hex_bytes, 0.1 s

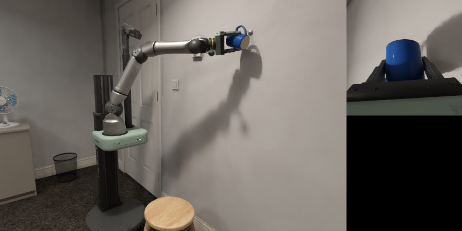R 341 -197 1131, 98 -10 -17, 17 84 51, 77. Base. Camera 1202, 0 17 98, 100 0 0

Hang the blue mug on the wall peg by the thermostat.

7F37F881A800800800635800800800
